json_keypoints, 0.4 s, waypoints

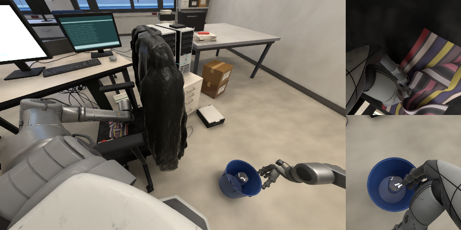R 540 -272 477, -44 27 -86, 88 -7 -47, 91, tips 10 -3 134, 25 105 136, 7 105 136, -11 105 132. L 409 681 500, -21 80 -56, -48 42 77, 0, tips 18 -44 133, 25 -54 136, 7 -53 135, -11 -51 131. Camera 122 44 1177, 59 37 -72, 53 -85 0
{"right": {"points": [592.5, -303.9, 580.5, 491.2, -267.8, 503.6, 588.8, -276.0, 451.3], "thumb": [9.9, -2.5, 134.0], "index": [24.9, 104.8, 135.6], "middle": [6.7, 104.6, 135.6], "ring": [-11.3, 105.0, 131.5]}, "left": {"points": [434.0, 585.4, 567.7, 404.0, 685.4, 507.7, 413.6, 677.0, 492.2], "thumb": [17.6, -44.4, 133.0], "index": [24.6, -54.0, 135.5], "middle": [6.6, -53.3, 134.9], "ring": [-11.2, -51.2, 131.3]}}

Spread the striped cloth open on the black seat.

{"right": {"points": [592.8, -303.4, 580.4, 491.7, -267.4, 503.4, 588.7, -275.5, 451.4], "thumb": [9.5, -2.5, 134.0], "index": [25.3, 105.0, 135.6], "middle": [6.7, 104.5, 135.6], "ring": [-11.3, 104.7, 131.4]}, "left": {"points": [435.0, 584.2, 568.3, 405.4, 684.0, 507.8, 414.9, 675.5, 492.4], "thumb": [18.4, -57.4, 128.3], "index": [21.8, -41.9, 130.4], "middle": [5.9, -49.2, 132.7], "ring": [-11.2, -51.9, 131.3]}}
